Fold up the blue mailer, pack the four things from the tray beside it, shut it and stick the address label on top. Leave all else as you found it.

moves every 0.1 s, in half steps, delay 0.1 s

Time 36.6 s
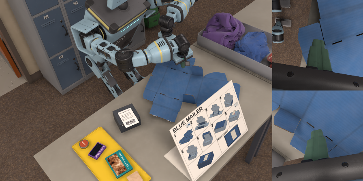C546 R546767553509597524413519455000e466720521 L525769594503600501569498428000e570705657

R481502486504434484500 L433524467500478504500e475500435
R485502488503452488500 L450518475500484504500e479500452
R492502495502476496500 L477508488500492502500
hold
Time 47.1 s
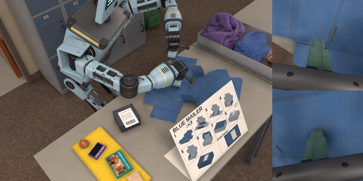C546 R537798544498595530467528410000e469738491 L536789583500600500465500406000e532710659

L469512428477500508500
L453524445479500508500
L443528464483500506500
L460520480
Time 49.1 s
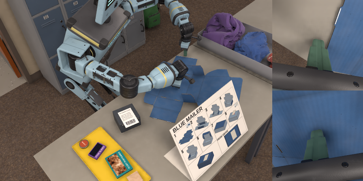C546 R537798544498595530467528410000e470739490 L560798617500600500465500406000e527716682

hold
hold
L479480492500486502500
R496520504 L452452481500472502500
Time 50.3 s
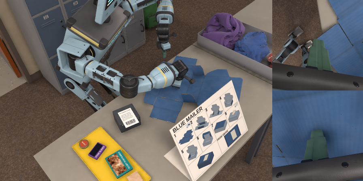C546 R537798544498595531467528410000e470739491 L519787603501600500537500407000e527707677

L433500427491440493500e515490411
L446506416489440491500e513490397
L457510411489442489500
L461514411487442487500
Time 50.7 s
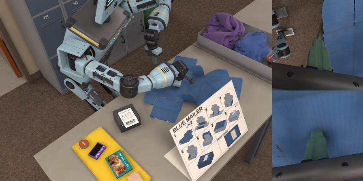C546 R537798544497595531467528410000e470739491 L505787586509600495573490432000e530704657

R498522498 L468530420487448487500
L477544433491456491500e490530402
L490532463494474495500e492522443
L499512488e496506481
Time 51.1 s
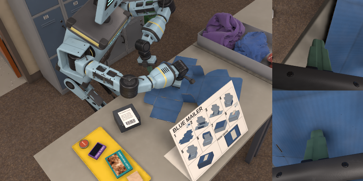C546 R537798544497595531467528410000e470739491 L498794570519598493591480463000e529708633

hold
L502502500
hold
hold
L504502500
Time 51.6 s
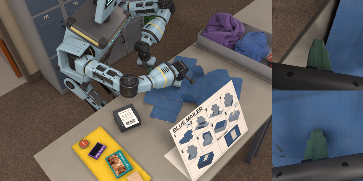C546 R537798544497595531467528410000e470738491 L498794570520598492591479465000e529709630

L506502501
hold
hold
hold
L506512497
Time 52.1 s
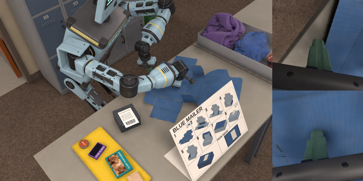C546 R537798544497595531467528410000e470738491 L498794570520598492591479465000e529709631

L511522493
L513518493
L513506493
L511498495497500492500
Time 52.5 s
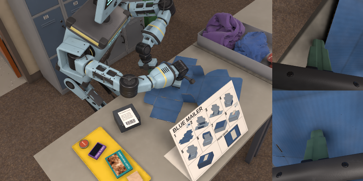C546 R537798544497595531467528410000e470738491 L500797569520598493591479465000e529711630

L511494495492500483500
L511492495490500479500
L513490495492500477500
L513490493492500477500
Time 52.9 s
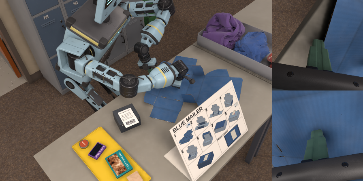C546 R537798544497595531467528410000e470738491 L501796568529595488588469465000e529710629

L513490493490500479500
L515486493492500483500e491482487
Re502508502 L517482492495500487500e491480493
L519478490497500492500
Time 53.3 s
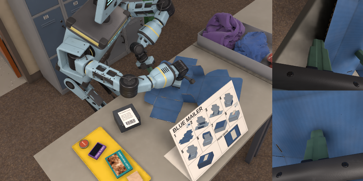C546 R537798544498595531467528410000e470739491 L502794568543589483583454468000e527707625

L523476488
L525478489502500504500
L527480489505502511500
L529484491507510509500
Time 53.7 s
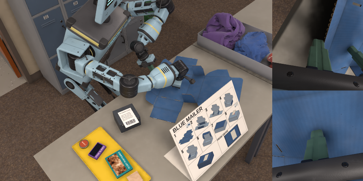C546 R537798544498595531467528410000e470738491 L505789567545588483582452468000e527704627

L529490493512520505500
L529492495514526503500
L526492497512524503500
L520496498508514501500
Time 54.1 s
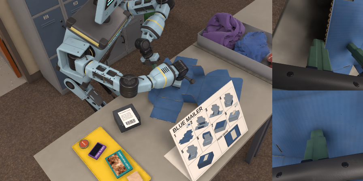C546 R537798544498595531467528410000e470738491 L509785566536592486580461454000e527701632

L512500499504506500500
hold
hold
R496522500 L526498503508522501500
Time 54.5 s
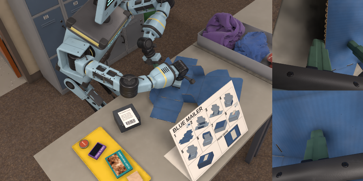C546 R537798544498595531467528410000e470738491 L511784565534593486576464447000e527700633

L547492509516546502500
L559494516517554506500e505488551
L558498518517554510500
L554504520513556513500
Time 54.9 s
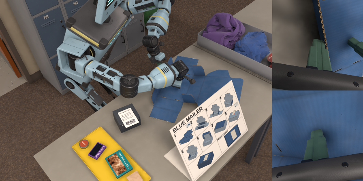C546 R537798544498595531467529410000e470738491 L518783567528595486559471425000e528698640

L554510524510558515500
R496522498 L550518523507558511500
L544524519504556504500
L539530516504558500500
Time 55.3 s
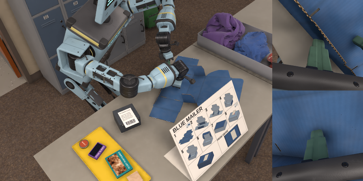C546 R537798544498595531467529410000e470738491 L528784571512598484523482405000e530703651

L533534511503558494500
L528538503503558490500e504520500
L522538498505552490500e503514488
L520540498505534494500e503516486
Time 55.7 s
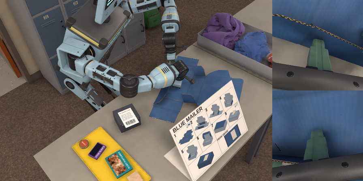C546 R537798544498595531467529410000e470738491 L534789573508598481485482403000e531708655

L518542498504514498500e505524490
L516538498e505522492
Le503516492
L514534499502500500500
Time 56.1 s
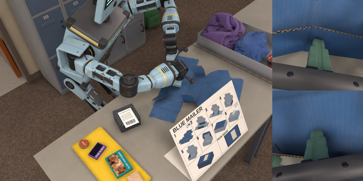C546 R537798544499595531468529410000e470738491 L535791573508598481464485408000e532709655

hold
L512532499
hold
L510528499
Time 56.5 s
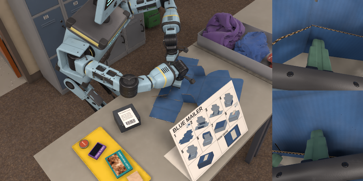C546 R537798544498595531468529410000e470738491 L536792573508598481463485408000e532709654

hold
hold
hold
hold
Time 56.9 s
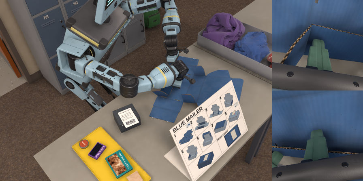C546 R537798544498595531467529410000e470738491 L536793573508598481464486408000e532710654

hold
hold
hold
hold
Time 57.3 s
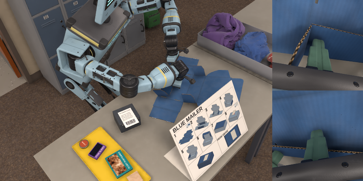C546 R537798544498595531467529410000e470738491 L536793573508598481464485408000e532710654

L502504504502484504500
L499492506499470506500
L495486506499466506500
L492482503499464506500
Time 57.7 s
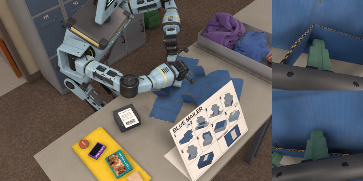C546 R537798544498595531467529410000e470738491 L536792573508598482474484405000e532709655

L488482501499464506500
L484482500502468504500
L479484504508490505500
L477488510514514505500e496480483
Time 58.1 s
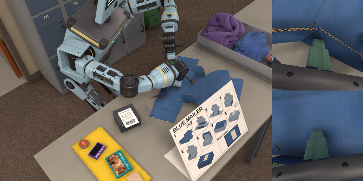C546 R537798544498595531467529410000e470738491 L533787574509598484500484401000e531706655

L479494512516528506500e497486488
L485500512514532505500
L486504515512534505500
L482504516510532503500
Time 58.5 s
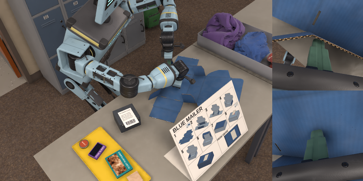C546 R537798544498595531467529410000e470738491 L528786576503600493484494402000e531704652

L467512527510528503500
L456522538508522503500
L471536551504512502500e501508530
L494546562e500512542
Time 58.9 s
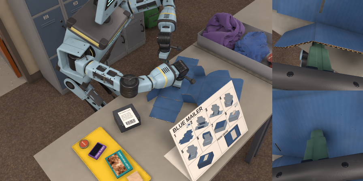C546 R537798544498595531467529410000e470738491 L521788582500600499463500407000e531705654

L528534555500500500500e499516552
L556518540e497514546
L573506516
L577498494
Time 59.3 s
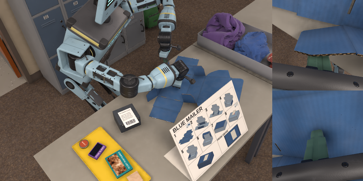C546 R537798544498595531467529410000e470738491 L525795594500600500461500408000e531708664

L565484471
L547468451
L525468436
L506478424498500500500e502492438
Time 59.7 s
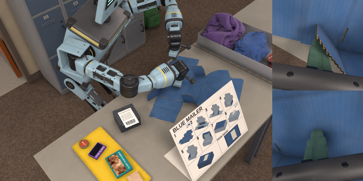C546 R537798544498595531467529410000e470738491 L539791589500600500461500408000e531708660

L484496424487500505500e503506452
L467512430479500510500e504520478
L449526446479500510500e503524490
L442530462483500506500e503518490
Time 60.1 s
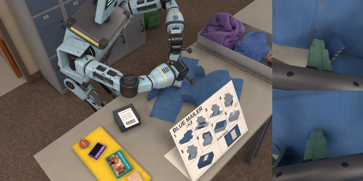C546 R537798544498595531467529410000e470738491 L536789573496600492462491408000e532710650

L460522482492500503500
L492510495
L537510512510500499500
L582510527519500494500
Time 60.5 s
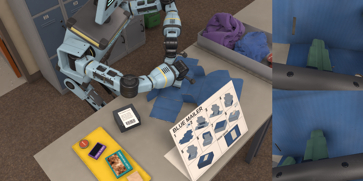C546 R537798544497595531467528410000e470738491 L528793568494599484462483409000e532712649

L601494539521500492500
L593480552517500494500
L575480568511500495500e498486536
L562488585506500497500e496484560
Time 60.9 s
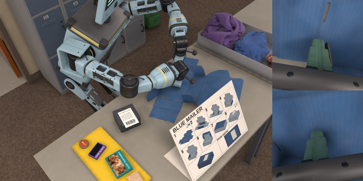C546 R537798544498595531467529410000e470738491 L547792576499600497461497408000e532712649

L549494594
L542498597
L540498599
L538502594
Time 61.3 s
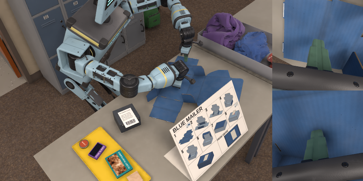C546 R537798544498595531467529410000e470738491 L558790597500600500461500408000e531711664

L532526578e489510549
L526550559
L515548532
L505532509
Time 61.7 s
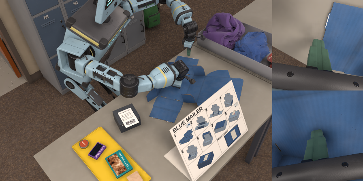C546 R537798544498595531467529410000e470738491 L565795614500600500461500408000e528713677

L502514498
hold
hold
L499508490
L498504482
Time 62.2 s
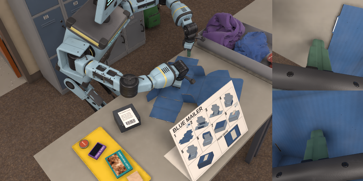C546 R537798544498595531467529410000e470738491 L565798616501600500461500408000e528715677

L496504477
L496504481
hold
L501502494
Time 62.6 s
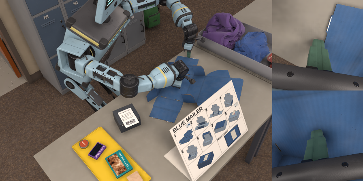C546 R537798544498595531467529410000e470738491 L565798613501600500461501408000e529715675

L501500494498500502500
L501498494496498502500
L501492494494500503500
L501488494492500503500
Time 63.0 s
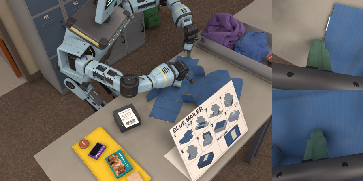C546 R537798544497595531467528410000e470738491 L565798613500600500462500407000e529715675

L501486492485500507500
L499486492477500510500
L499484490470500513500
L499482488470500513500
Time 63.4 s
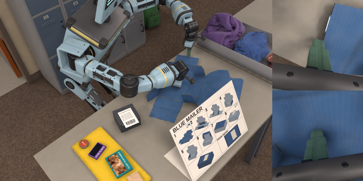C546 R537798544497595531467528410000e470738491 L564795612496599489462488408000e528716680

L497480486470500513500
L496480483469500513500
L494482479469500513500
L491482473469500513500
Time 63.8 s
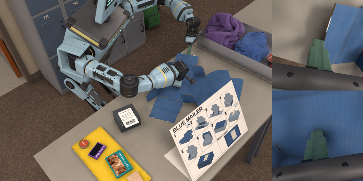C546 R537798544497595531467528410000e470738491 L564791611486594468464465414000e525720687

L488480463466500515500e495516512
L483482454466500515500
L483486454473498511500
L484488456479500510500
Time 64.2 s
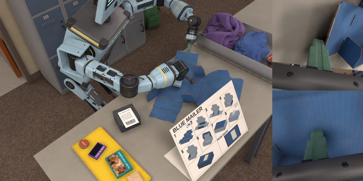C546 R537798544498595531467528410000e470738491 L561786605478582446469442425000e524724690

L491494471487500507500
hold
hold
hold
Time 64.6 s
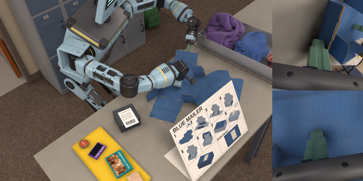C546 R537798544497595531467528410000e470738491 L559784600475575439472434431000e524726690

hold
L495524485513500493500
L492542477530500487500
L494538479540500484500e524464446
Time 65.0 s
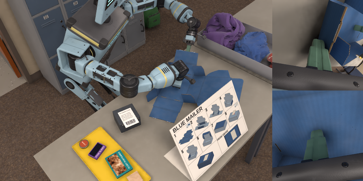C546 R537798544497595531467528410000e470738491 L559786599476577441470437429000e524726688

L499526490546500483500
L502522496548500481500
L500526498548500479500
L501528494548500479500
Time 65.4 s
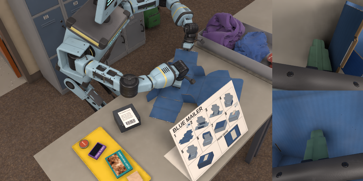C546 R537798544498595531467528410000e470738491 L558793596487594469464467413000e529718676

L499530492546500481500e515470409
L501520492530500487500
L499508492
L501502494
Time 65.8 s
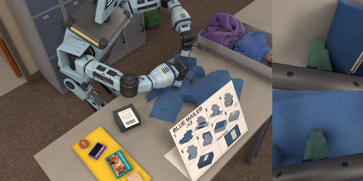C546 R537798544497595531467528410000e470738491 L557798595500600499462499407000e532712661

L500500496498500502500
L500494496494500503500
L502490496489500505500
L501488494481500508500
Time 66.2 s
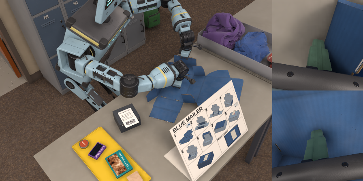C546 R537798544497595531467528410000e470738491 L557797594499600497462497407000e532712661

L499486492473500511500
L499484492469500513500
L499484490469500513500
L497482488470500513500
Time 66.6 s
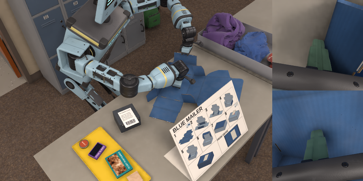C546 R537798544497595531467528410000e470738491 L557794593492597479463477410000e530715670

L496478481473500511500
L488468465483500508500
L485458454e504476480
R498522500 L501458494506500497500e498464496
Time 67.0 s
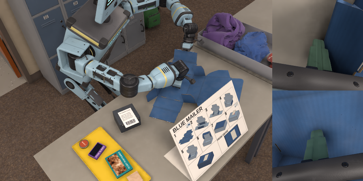C546 R537798544497595530467528410000e470738491 L555788590484591461466458416000e529718676

L523458549515500493500
R498522498 L528438555515500493500
R498516496 L519422528515500493500
R495480493496500502500 L507422491515500495500
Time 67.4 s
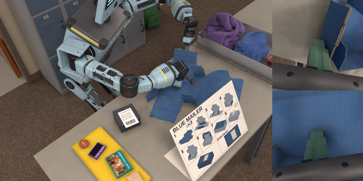C546 R537798544497595531467528410000e470738491 L557777595487594468464466413000e528711678

R489440491490502501500 L496434461513500495500e503452454
R478416484482504498500 L483464434510500497500e509466433
R461424472472506499500 L476496419506500499500e512484425
R449438467468506499500 L475516411504500498500e513496417
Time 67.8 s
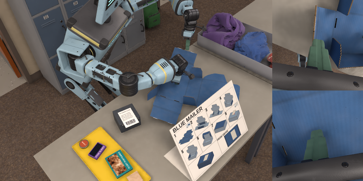C546 R536789542498597526466523409000e469731488 L557763590490597476463474411000e528702669

R441444468468506499500 L475518409e509498416
R424464476478504500500 L473522411502500498500
R409480487488502501500 L473526415502500500500
R401492490 L472544423501502506500
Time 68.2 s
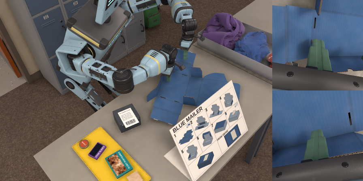C546 R521775535500600502462502407000e464720481 L551767568491598480463478410000e530702651

R400500494 L472564437501502512500
R402510496e450498457 L473574447499502514500
R408522496 L475578453497504514500
R436550493 L479584466499504512500
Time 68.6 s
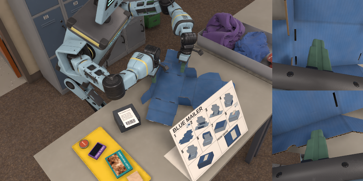C546 R502775533501600500462500408000e453718470 L545778554485597481463476410000e531711635

R469580491 L486586476499502508500e496554465
R491582489 L495562489
R500502502500500500514 L501476508500500500500
R500502502500500498505
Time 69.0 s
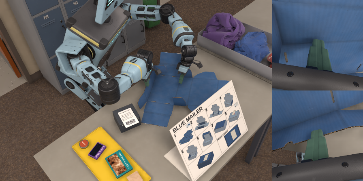C546 R492780532500600500462500408000e449721467 L542794547478596481463473411000e530721628

hold
hold
hold
hold
